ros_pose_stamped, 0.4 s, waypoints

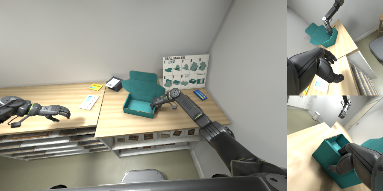R 538 -103 904, 2 22 -97, 7 97 22, 10, tips 13 26 104, 18 49 106, 3 46 106, -11 44 102, -23 44 91. L 431 458 999, 3 -8 -100, -31 95 -9, 44, tips 12 -11 104, 17 -68 105, 3 -67 105, -11 -68 102, -23 -70 92. Base. Head -3 48. Camera 133 -2 1510, 67 -4 -74, -5 -100 0
right_pose: {position: {x: 0.5384, y: -0.1033, z: 0.9042}, orientation: {x: 0.034, y: 0.993, z: 0.113, w: 0.005}}
right_gripper: {position: 0.0096}
right_thumb: {thumb_x: 0.0135, thumb_y: 0.0256, thumb_z: 0.1043}
right_index: {index_x: 0.0176, index_y: 0.0492, index_z: 0.1057}
right_middle: {middle_x: 0.0031, middle_y: 0.0464, middle_z: 0.1056}
right_ring: {ring_x: -0.0108, ring_y: 0.0439, ring_z: 0.1023}
right_little: {little_x: -0.0228, little_y: 0.0438, little_z: 0.0915}
left_pose: {position: {x: 0.4313, y: 0.4581, z: 0.9991}, orientation: {x: -0.159, y: 0.986, z: -0.043, w: 0.007}}
left_gripper: {position: 0.0438}
left_thumb: {thumb_x: 0.0124, thumb_y: -0.0113, thumb_z: 0.1045}
left_index: {index_x: 0.0174, index_y: -0.0681, index_z: 0.1053}
left_middle: {middle_x: 0.0034, middle_y: -0.0674, middle_z: 0.1050}
left_ring: {ring_x: -0.0108, ring_y: -0.0684, ring_z: 0.1019}
left_little: {little_x: -0.0230, little_y: -0.0700, little_z: 0.0916}
base: {forward: 0.0000, left: 0.0000, turn_left: 0.000}
head: {pan: -0.052, tilt: 0.837}

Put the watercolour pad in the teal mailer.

right_pose: {position: {x: 0.5383, y: -0.1033, z: 0.9043}, orientation: {x: 0.028, y: 0.993, z: 0.113, w: 0.004}}
right_gripper: {position: 0.0386}
right_thumb: {thumb_x: 0.0124, thumb_y: 0.0121, thumb_z: 0.1043}
right_index: {index_x: 0.0176, index_y: 0.0656, index_z: 0.1056}
right_middle: {middle_x: 0.0031, middle_y: 0.0652, middle_z: 0.1055}
right_ring: {ring_x: -0.0109, ring_y: 0.0658, ring_z: 0.1023}
right_little: {little_x: -0.0240, little_y: 0.0642, little_z: 0.0925}
left_pose: {position: {x: 0.4313, y: 0.4582, z: 0.9991}, orientation: {x: -0.154, y: 0.987, z: -0.048, w: 0.005}}
left_gripper: {position: 0.0426}
left_thumb: {thumb_x: 0.0126, thumb_y: -0.0124, thumb_z: 0.1052}
left_index: {index_x: 0.0175, index_y: -0.0670, index_z: 0.1054}
left_middle: {middle_x: 0.0034, middle_y: -0.0673, middle_z: 0.1050}
left_ring: {ring_x: -0.0108, ring_y: -0.0683, ring_z: 0.1019}
left_little: {little_x: -0.0233, little_y: -0.0699, little_z: 0.0918}
base: {forward: 0.0001, left: -0.0002, turn_left: 0.000}
head: {pan: -0.055, tilt: 0.837}
